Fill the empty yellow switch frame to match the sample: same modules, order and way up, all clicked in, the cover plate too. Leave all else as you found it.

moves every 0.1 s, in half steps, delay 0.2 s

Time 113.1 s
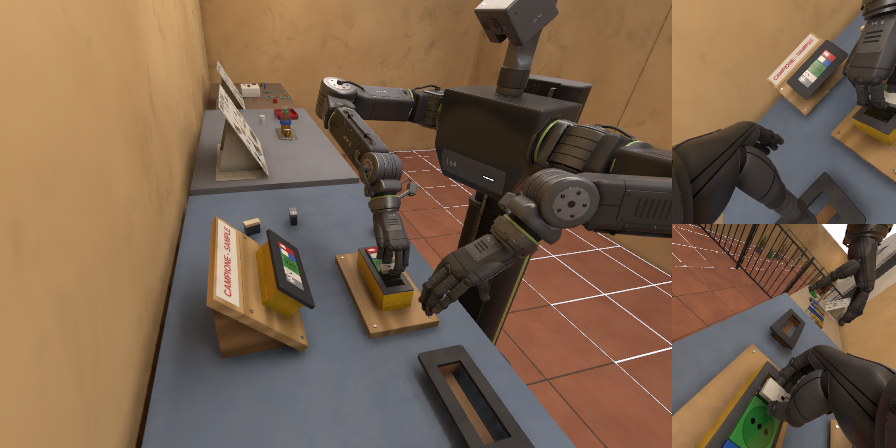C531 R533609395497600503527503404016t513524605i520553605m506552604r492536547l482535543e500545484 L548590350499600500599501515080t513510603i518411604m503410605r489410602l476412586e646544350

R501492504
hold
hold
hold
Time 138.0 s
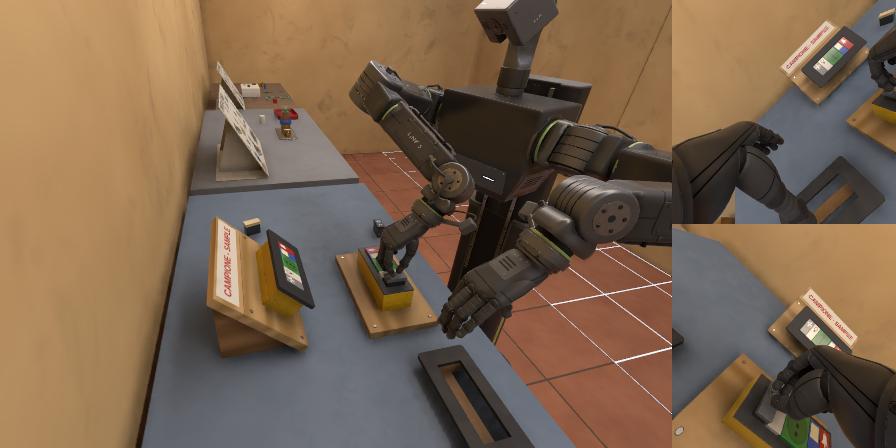C531 R533607388501600500403501474005t513531604i520549606m505548605r492534555l482533550e522532457 L552588339500600501598500521080t513510603i518411604m503410605r489410602l476412586e649546351

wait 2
R502502502
R502504502
R502506502
R500506502
R500506502
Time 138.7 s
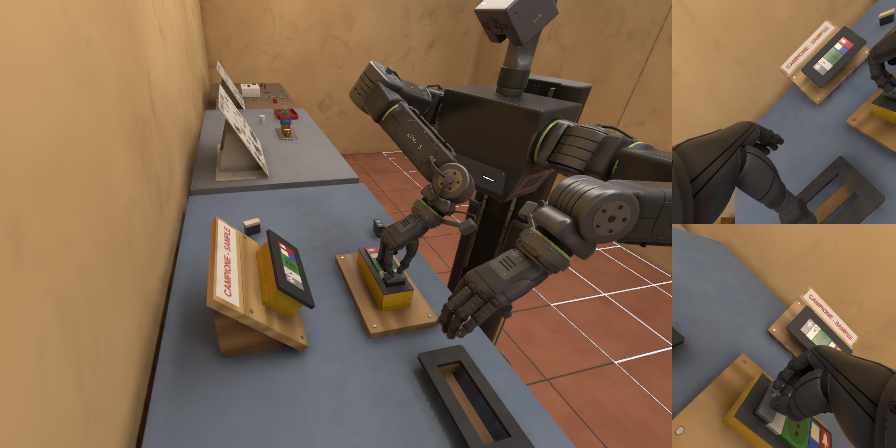C531 R533607388501600500403501474006t512530604i520549605m505548605r492534555l482533550e522533457 L552588339500600501598500521080t513510603i518411604m503410605r489410602l476412586e649546351

R502506502
R500510502
R500512502
R500514502
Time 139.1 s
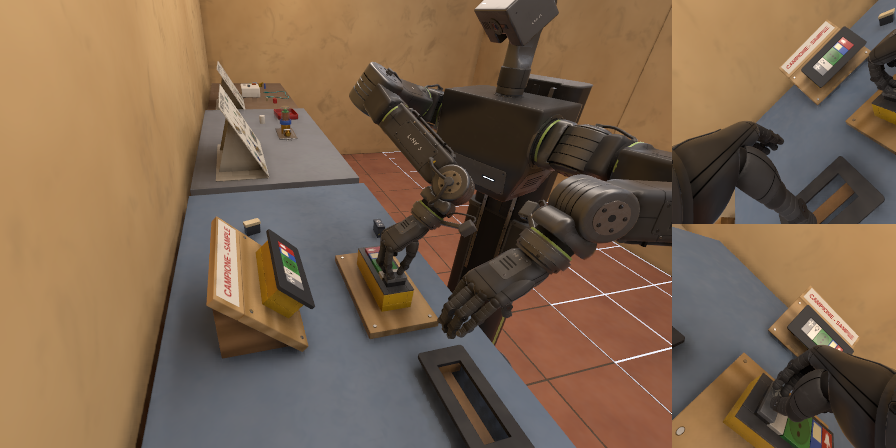C531 R533608388501600500403501474006t512530604i520549605m505548605r492534555l482533550e522533456 L552588339500600500598500521080t513510603i518411604m503410605r489410602l476412586e649546351

R502516502
R502518502
R500518502
R500514502i501500500
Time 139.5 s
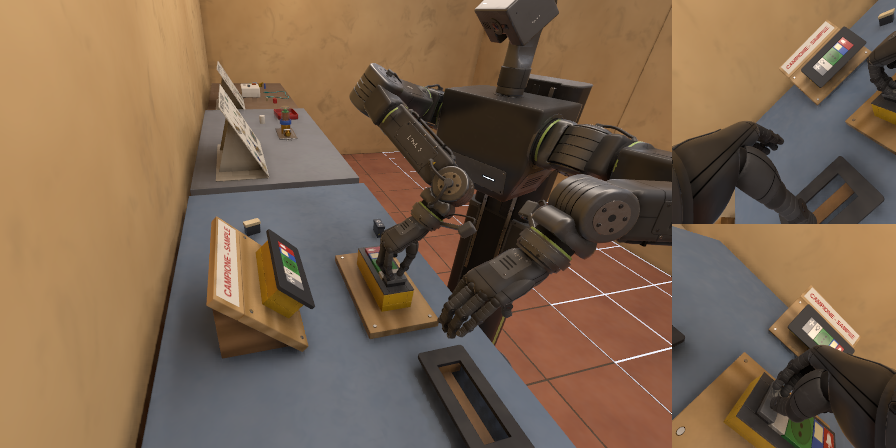C531 R533609388501600500403501474006t512530604i520549605m505548605r492534555l482533550e522534456 L552588339500600500598500521080t513510603i518411604m503410605r489410602l476412586e649546351

R500514502
R502512502t501501500
R502514502m500501501
hold
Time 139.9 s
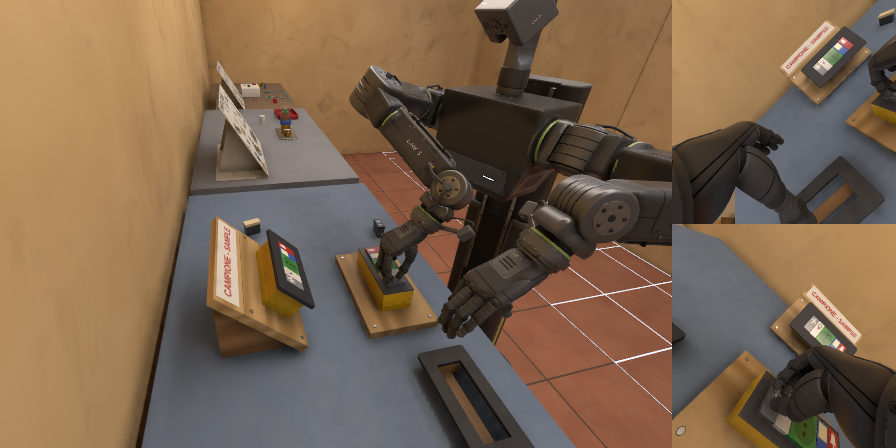C531 R533610388501600500403501474006t512529604i520548605m505548605r492534555l482533550e522535456 L552588339500600500598500521080t513510603i518411604m503410605r489410602l476412586e649546351

R502514502t502501501
Rt502501501i500500501
hold
Ri499500500m501501500
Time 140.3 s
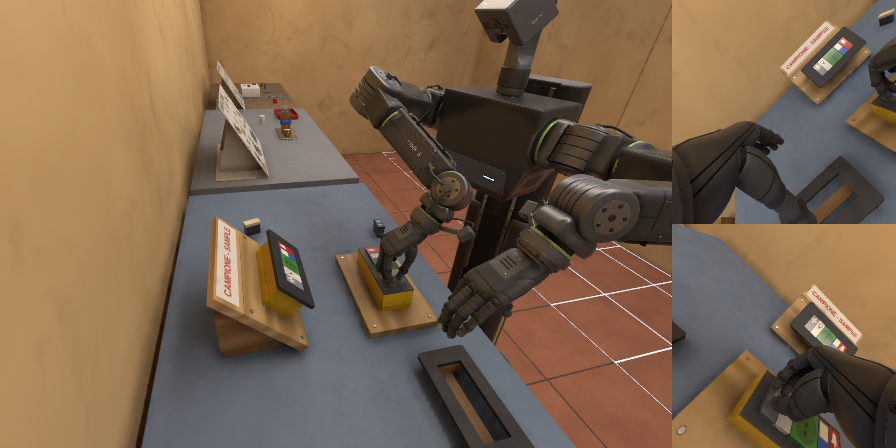C531 R533611388501600500403501474005t512530604i520548605m505548605r492534555l482533550e522535456 L552588339500600500598500521080t513510603i518411604m503410605r489410602l476412586e649546351

R500516502
hold
Rt503499500m500499500
Rm500499500
R500514502m499499500
R499504504502498500500 L500504500
R499490504t504499500 L500508498500498500500
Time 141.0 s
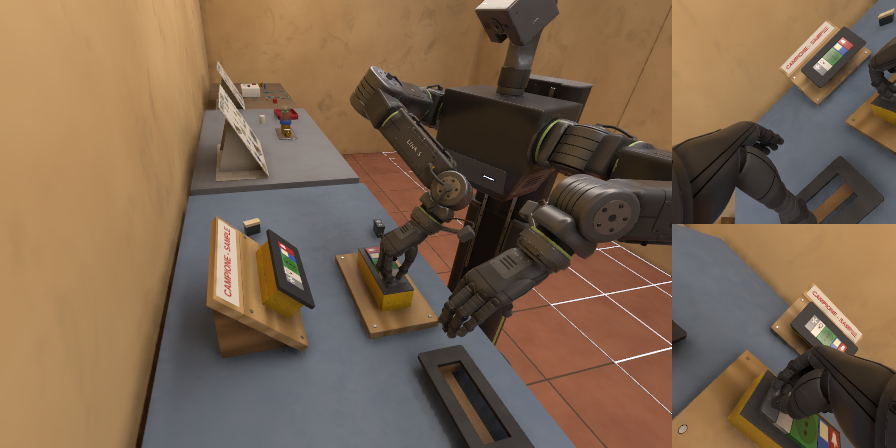C531 R533611388502600500403502474005t512531604i519548605m506549605r492534555l482533550e522535456 L552588339500600500598500521080t513510603i518411604m503410605r489410602l476412586e649546351

R497470507500496500500i501501500 L502512498
R495452515500492500500 L503514496
R486446540500482500500t498500500 L506518499
R476456563500472500500e458452567 L507522497498498502500
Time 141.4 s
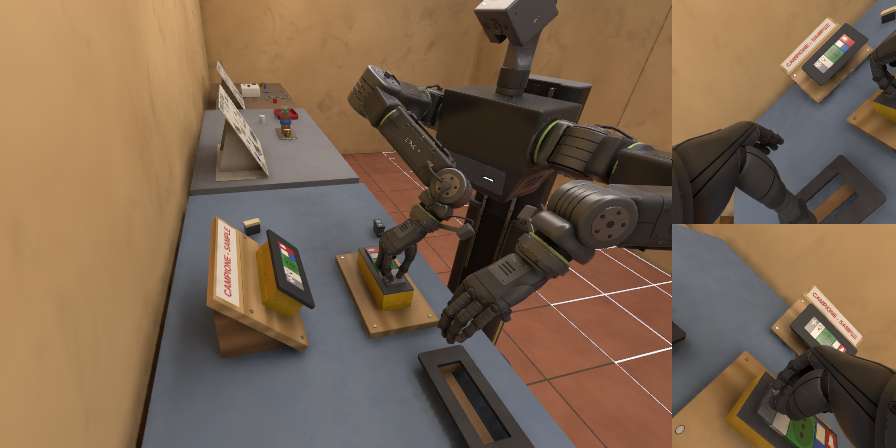C531 R533609388502600501404502473006t515530604i520549605m505548605r492534555l482533550e521535456 L552590338500600501598500522080t513510603i518411604m503410605r489410602l476412586e649546351

R469470577500464500500e458444581 L505526497
R468480583500460500500e458450590 L501528494
R474486583502460500500i499499500e458464592 L503528493500498500500
R477488579500460500500e457476596 L506528491
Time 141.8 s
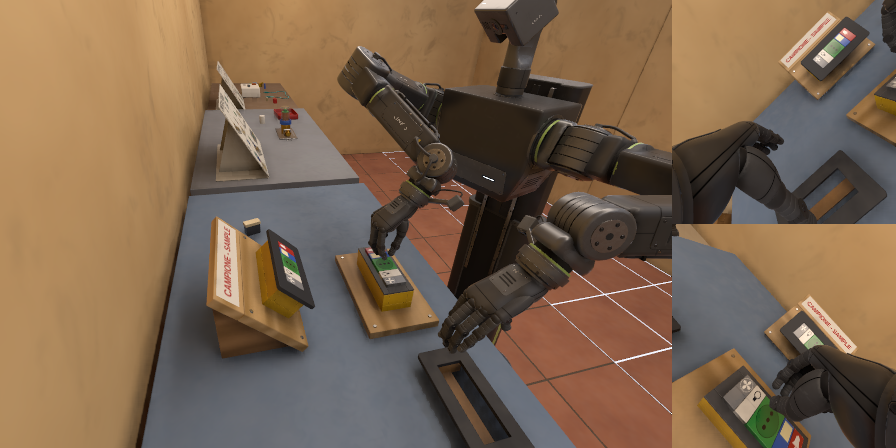C531 R529602397501600501410502457006t513530604i520549605m505548605r492534555l482533550e515526467 L553594337499600500597501523080t513510603i518411604m503410605r489410602l476412586e650547351

R474492581502460500500e458486600 L508528491500498500500
R470496582500460498500e461492607 L508528491
R471498584502460498500 L505526493500498500500
R474496583500460498500 L505528493
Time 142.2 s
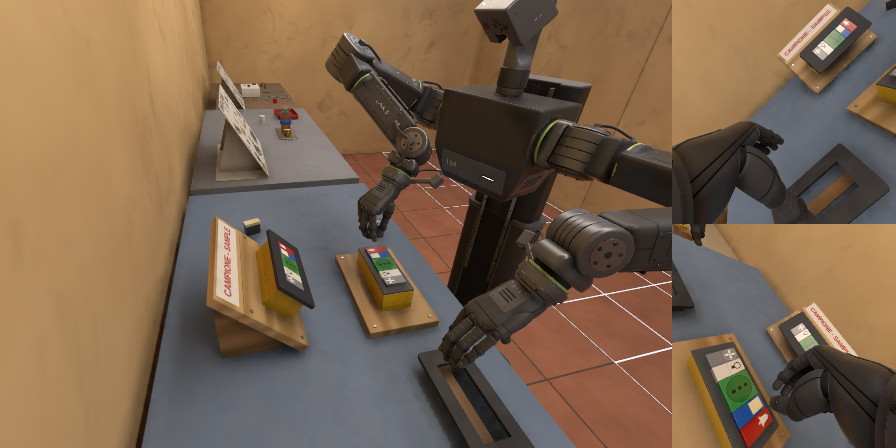C531 R525600409501600501421501439006t513530604i520548605m505548605r492534555l482533550e508521483 L553599335499600500597501523080t513510603i518411604m503410605r489410602l476412586e650548351

R473496584500460500500 L505528493500498500500
R471494586500460500500 L508530491
R471496588502460500500 L508530491498498500500
R469498588502460498500e498530634 L507528493498498500500
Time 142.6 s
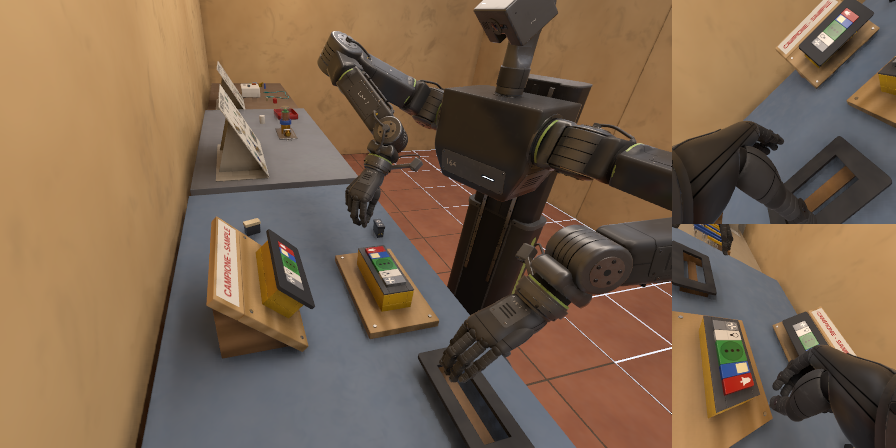C531 R519599425501600501440502420006t513530604i519548605m505548605r492534555l482533550e502521503 L554604333499600501597501524080t513510603i518411604m503410605r489410602l476412586e651549351

R472500580500462498500e504542627 L505524495
R478502571500466500500e506552613 L505522497500498502500
R483502558500472500500e509552591 L505518497
R487502546500476500500e509550571 L505514497500498500500
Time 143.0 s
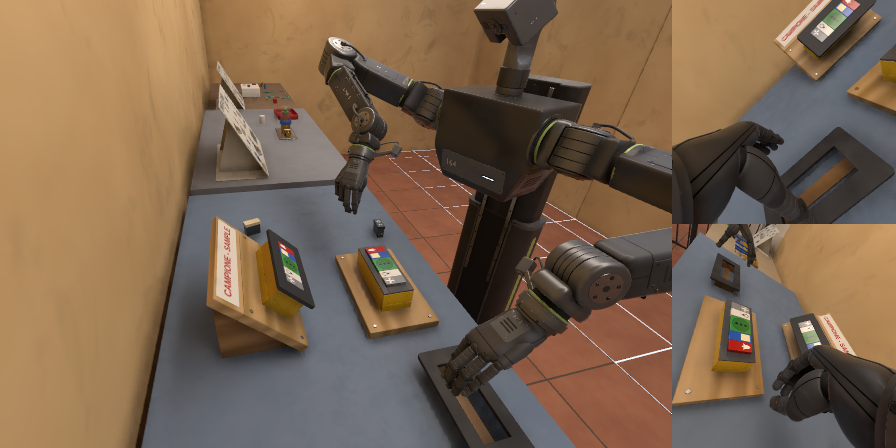C531 R514599439501600502460502408006t513530604i519548605m505548605r492534555l482533550e500525526 L556609332499600500597501525080t513510603i518411604m503410605r489410602l476412586e651551351

R489500535500482500500e509540551 L505512497
R491500525500486500500e507526536 L502508498
R495500515e504514519 L502506498
hold
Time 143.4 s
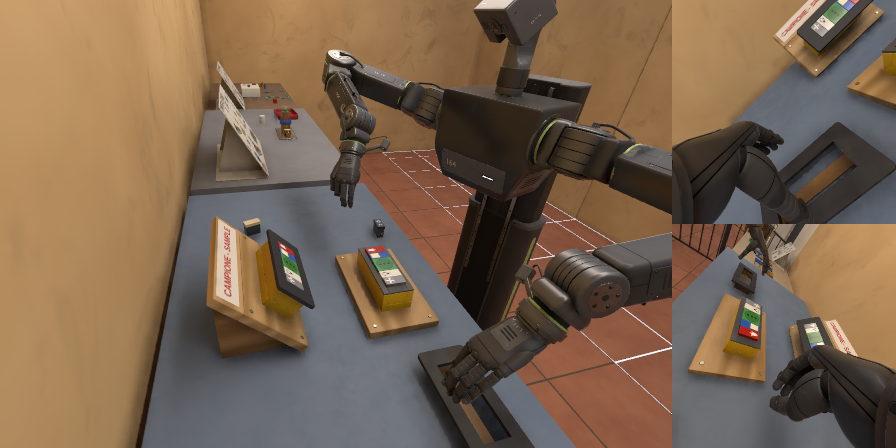C531 R511599447501600502473502404006t513530604i519548605m505548605r492534555l482533550e502534540 L556612331499600500597501526080t513510603i518411604m503410605r489410602l476412586e651551351

hold
hold
hold
Lt500503499i500496498m500498499
Lt500510495i500489494m500493496r500496498l500498499
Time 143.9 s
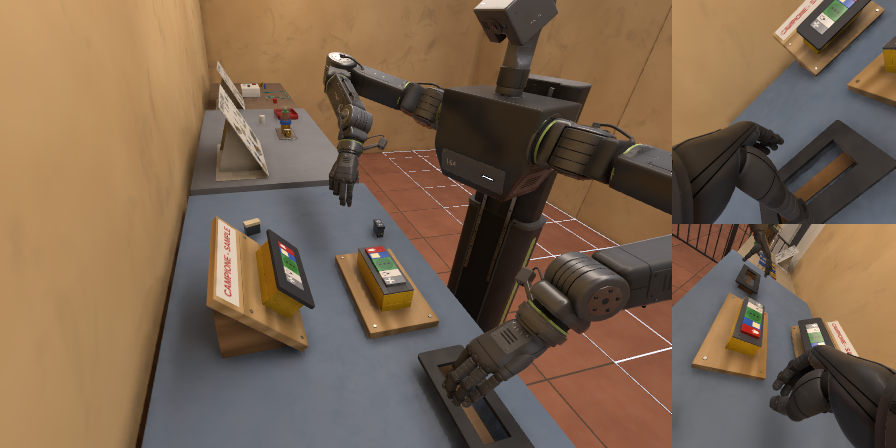C531 R511599448501600502475502403006t513530604i519548605m505548605r492534555l482533550e502535543 L556613331499600500597501526080t513510603i518411604m503410605r489410602l476412586e650551351

Lt498515491i500485491m500485491r500490494l500494496
Lt500517487i500482487m500484489r500483489l498487490
Lt500512490m500489492l498486487
Li500492492m500492493l499490490
Lm500495496r500494495
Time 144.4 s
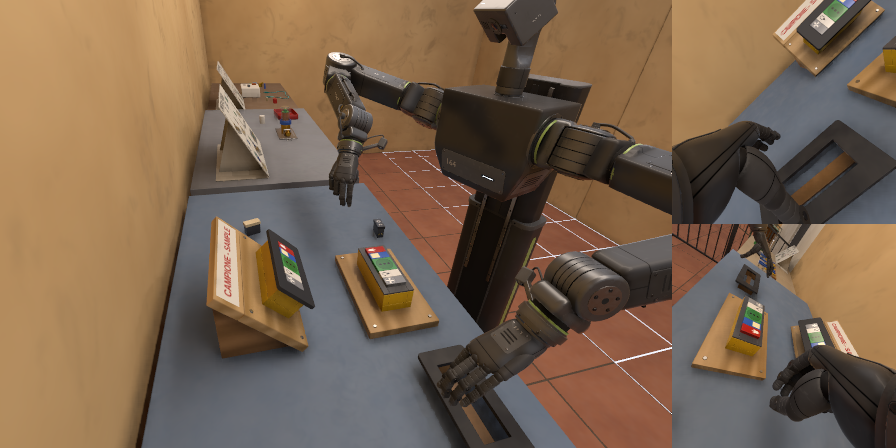C531 R511599448501600502475502403006t513530604i519548605m505548605r492534555l482533550e502535543 L556613331499600500597501526080t512524595i518398598m503398598r489401597l476406582e650551351

Li500498498l500497496
Lt500498502i500503503m500503503r500504503l501503503
L502502502t500492506i500509507m500510507r500512509l501505505
L501506504t500489509i500512509m500512509r500512509l501505505
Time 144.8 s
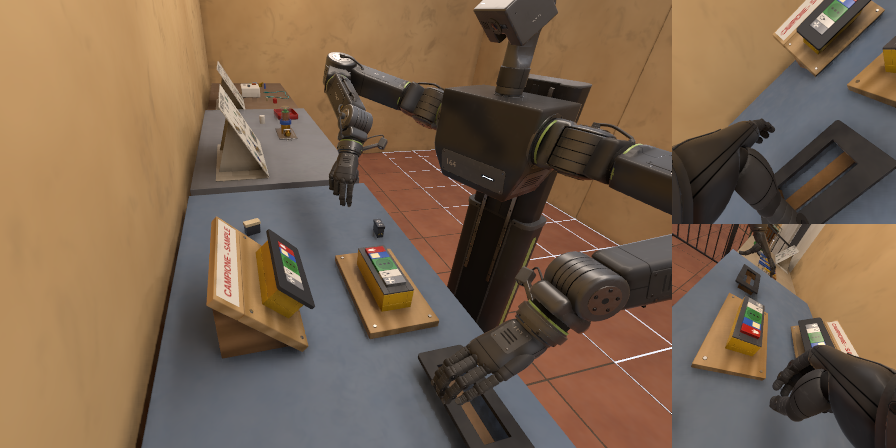C531 R511599448501600502475502403006t513530604i519548605m505548605r492534555l482533550e502535543 L556613331499600500597501526080t512531589i518390590m503390591r489390589l475398573e650551351

L501516504t500489507i500507504m500510507r500506504l500504504
L501524504t500493505i500506504m500504504r500503502
L500532502t500498501i500503501m500501500
L500538502t501493502i500509504m500504500
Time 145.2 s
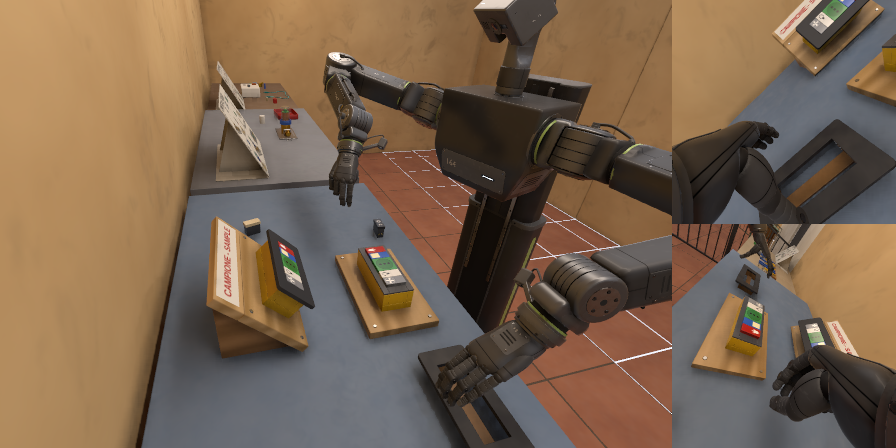C531 R511599448501600502475502403006t513530604i519548605m505548605r492534555l482533550e502535543 L556614331499600500597501526080t512521597i518401598m503401600r489401597l477404580e650551351

L500538502t500504498i500501501m500501501
L502534502t500499500i500498500m500499500
L502528502t500490503i500503501m500503501
L502522502t501500500i500499500m500500501
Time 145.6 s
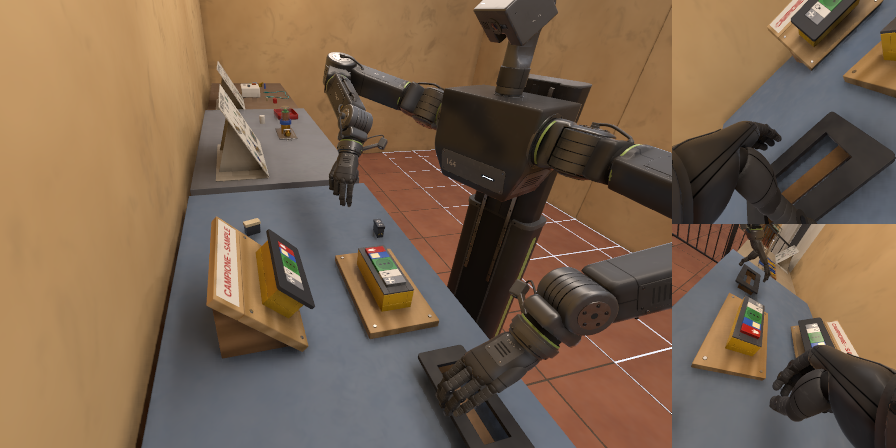C531 R511599448501600502475502403006t513530604i519548605m505548605r492534555l482533550e502535543 L556620331499600500597501526080t513515600i518407601m503404601r489402598l476405581e649552350

L502516502t500495502i500504502m500503501
L502510502t500506498i500497499m500498500
hold
hold
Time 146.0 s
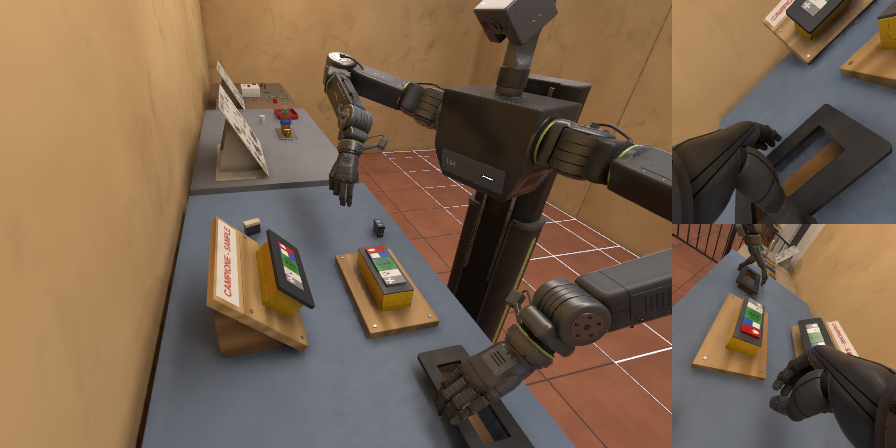C531 R511599448501600502475502403006t513530604i519548605m505548605r492534555l482533550e502535543 L556624331499600500597501526080t513514601i518405601m503404602r489402598l476405581e647553350

hold
L500502502t500499500i500501500m500501500r500501501l500501501
L500504500
hold
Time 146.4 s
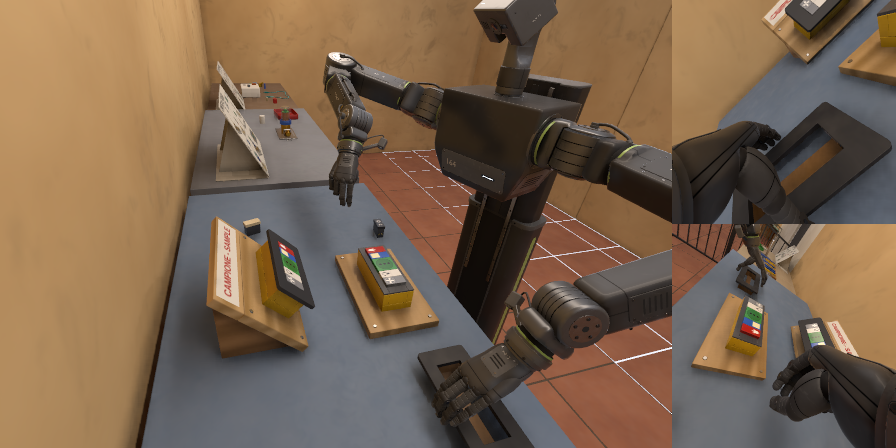C531 R511599448501600502475502403006t513530604i519548605m505548605r492534555l482533550e502535543 L556625331499600500597501526080t513517599i518404600m503403601r489402598l476405581e647554350

Lr500501500
hold
Lt500499501i500500501m500502502r500505502l500507505
Lt500494504i500506504m500508504r500510503l500508505
Lt500490505i500510505m500512504r500512503l500507505
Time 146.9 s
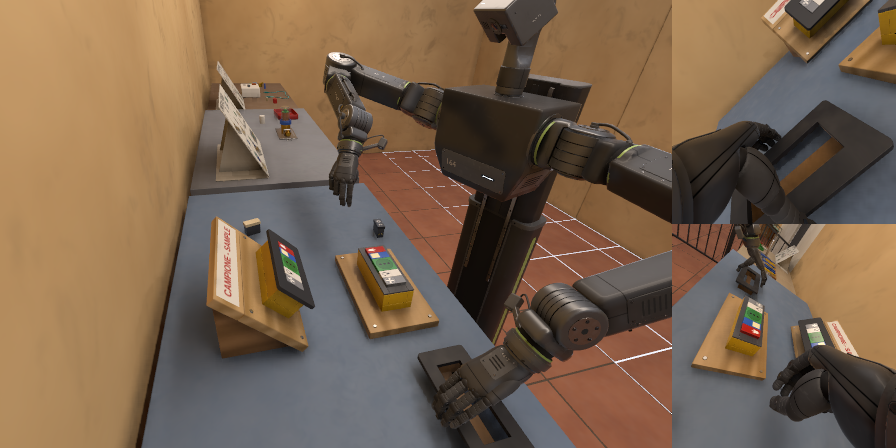C531 R511599448501600502475502403006t513530604i519548605m505548605r492534555l482533550e502535543 L556626331499600500597501526080t513516600i518405600m503404602r490404599l476407582e647554350

Lt500489504i500513504m500512502r500510501
Lt500497501i500502501m500498500r500502501
Lt500489502i500503501m500496499
Lt500481503i500505501m500498499
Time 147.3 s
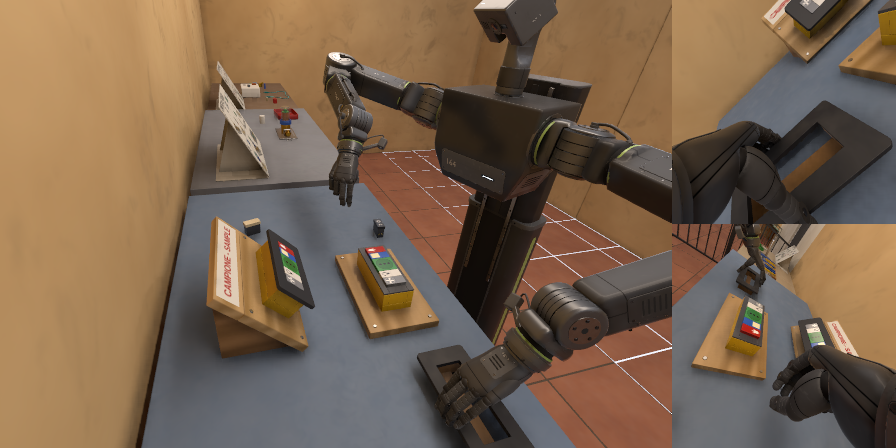C531 R511599448501600502475502403006t513530604i519548605m505548605r492534555l482533550e502535543 L556626331499600500597501526080t513514602i517412604m503414605r489414602l476414587e647554350

Lt500481503i500509502m500503500r500503501
Lt499482504i500516504m500509501l500502501
Lt499482504m500510502r500506502l501504502
Lm500508501
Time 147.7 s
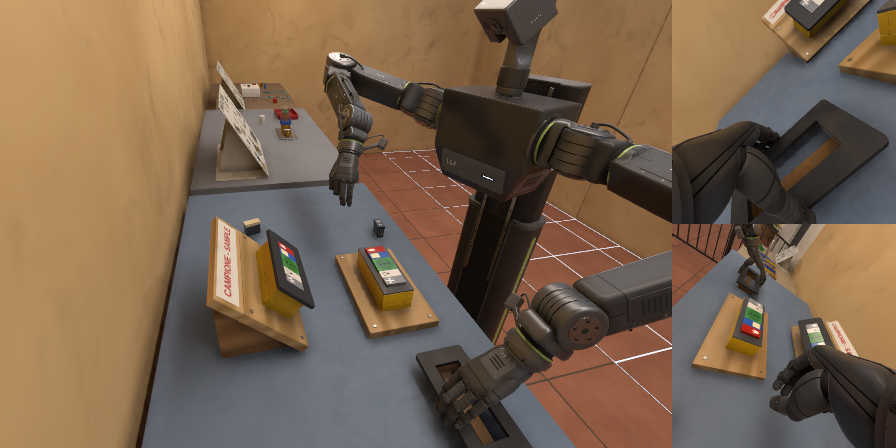C531 R511599448501600502475502403006t513530604i519548605m505548605r492534555l482533550e502535543 L556626331499600500597501526080t513508603i518409603m503410604r489411602l476415587e647554350

Lt500477504i500513503m500505500r500503501
hold
hold
L502500500
L500496500
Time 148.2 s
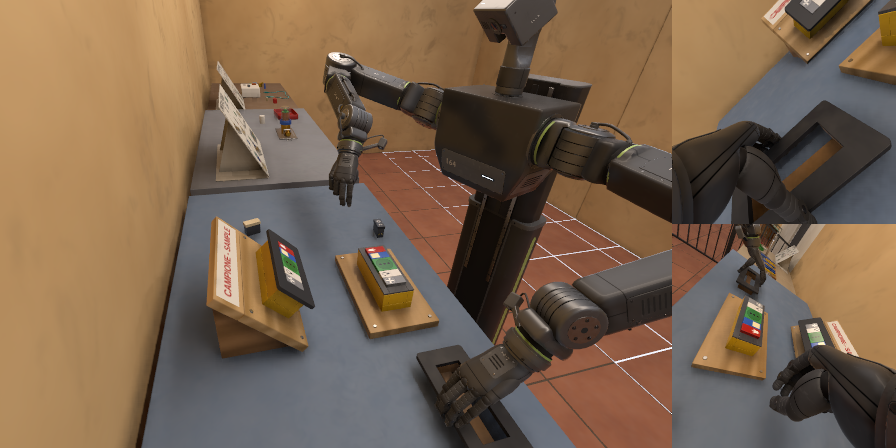C531 R511599448501600502475502403006t513530604i519548605m505548605r492534555l482533550e502535543 L556626331500600500597500526080t512511603i518411604m503413605r489412603l477419589e647554350

L500492500
L500488502
L501482504
L499478504
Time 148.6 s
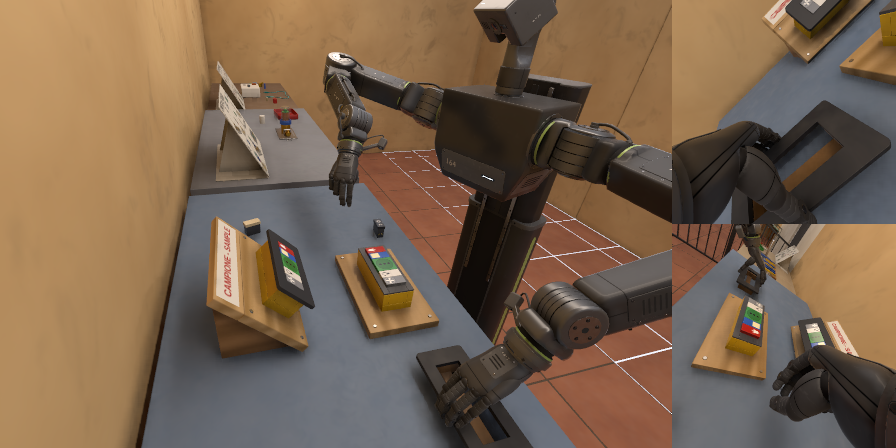C531 R511599448501600502475502403006t513530604i519548605m505548605r492534555l482533550e502535543 L556625331500600500597500526080t513511603i518411604m503412605r489412602l477419589e647554350

L499480504
L500482502
L502488502
hold
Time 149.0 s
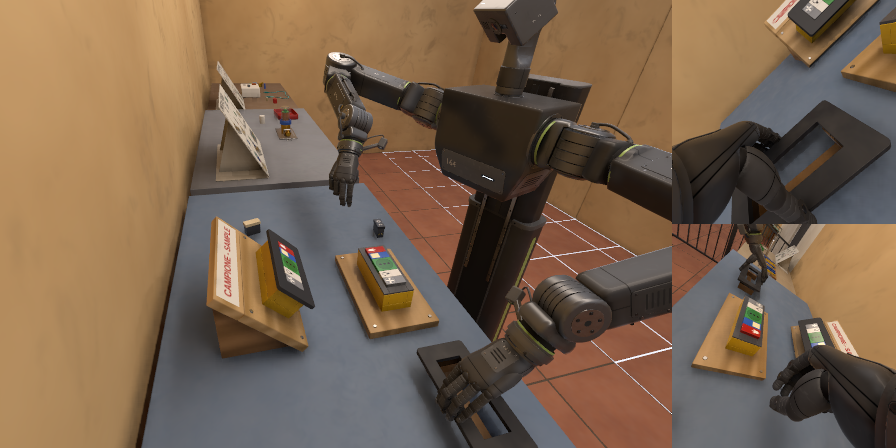C531 R511599448501600502475502403006t513530604i519548605m505548605r492534555l482533550e502535543 L556623331499600500597501526080t513511603i518411604m503412605r489412602l477419589e648553350

hold
hold
L499492506t500478504i499512503m500506501r501503501
L498484510
L495470517
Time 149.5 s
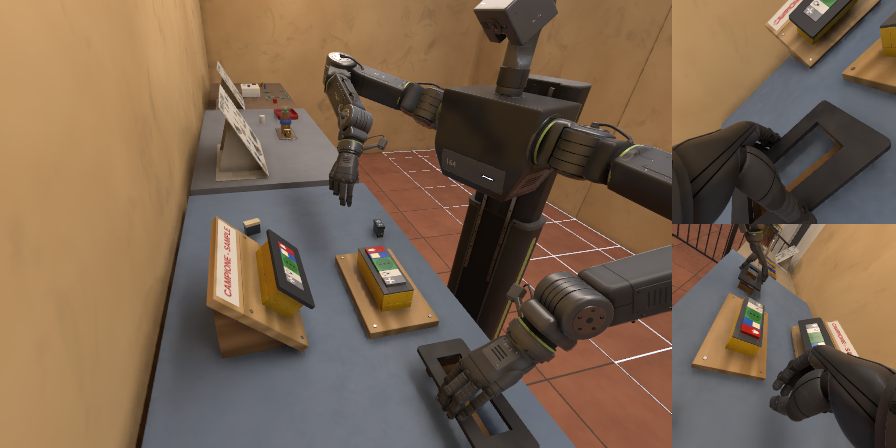C531 R511599448501600502475502403006t513530604i519548605m505548605r492534555l482533550e502535543 L556621331499600500597501526080t513511603i518411604m503412605r489412602l477419589e648553350

L493462525
L491450537e502484502
L489446547
L483452556
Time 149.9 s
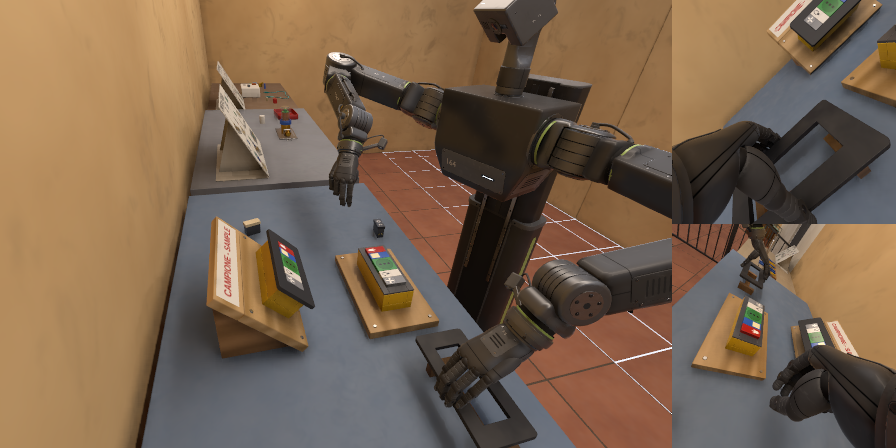C531 R511599448501600502475502403006t513530604i519548605m505548605r492534555l482533550e502535543 L555617334499600500596501526080t513511603i517411604m503412605r490412603l477419589e649552350

L480466563
L474480568
L474492570
L476496573
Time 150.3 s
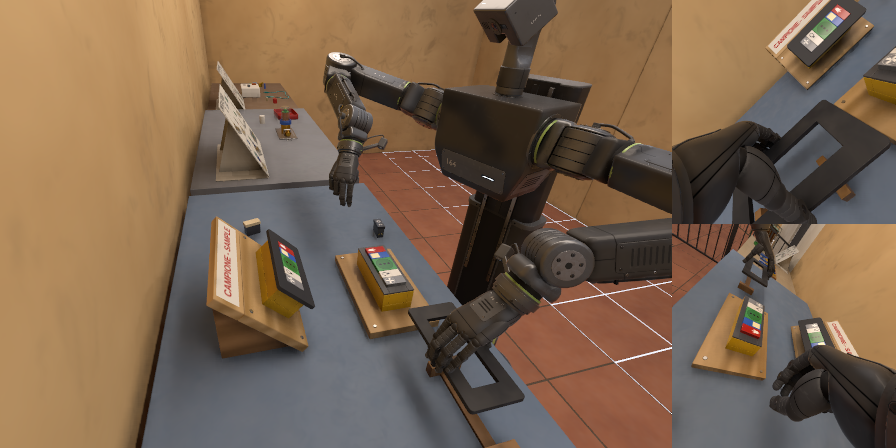C531 R511599448501600502475502403006t513530604i519548605m505548605r492534555l482533550e502535543 L551609343499600500596501526080t513511603i517411604m503412605r490412603l477419589e648550350

L478496573
L478494573e460488494
L476496573e452486495
L476496573e448486496
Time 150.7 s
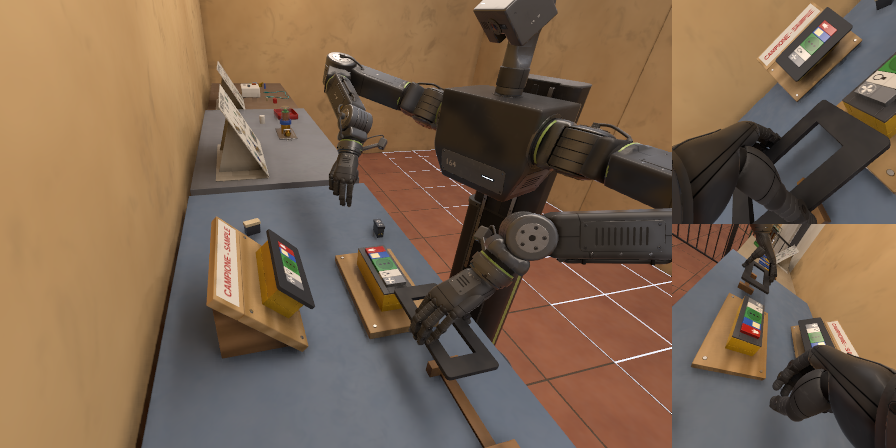C531 R511599448501600502475502403006t513530604i519548605m505548605r492534555l482533550e502535543 L547609355499600500596501526080t513511603i517411604m503412605r490412603l477419589e643549349

L476494573
L476494573r500502500
L474494572
L472496570
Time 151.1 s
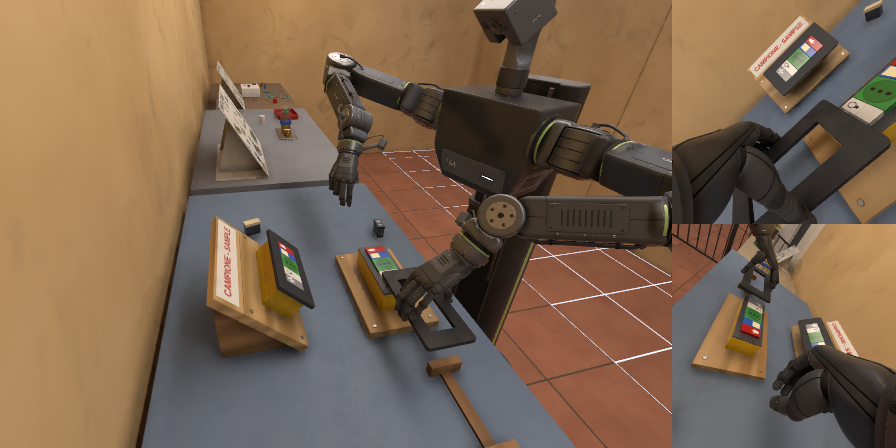C531 R511599448501600502475502403006t513530604i519548605m505548605r492534555l482533550e502535543 L542608367500600500596501526080t513511603i517411604m503412605r490412603l477419589e635547348

L472498570
L474496570t499479504r500504501
L478496573502500502500
L479496575e430490513
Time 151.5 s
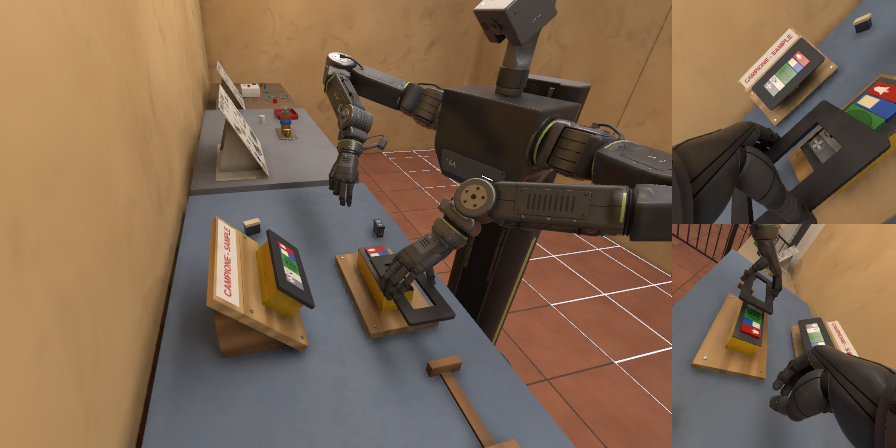C531 R511599448501600502475502403006t513530604i519548605m505548605r492534555l482533550e502535543 L537608379500600500596500526080t513511603i517411604m503412605r490411602l477419589e624545348

L481498576
L482504570
L484512560
L487516548
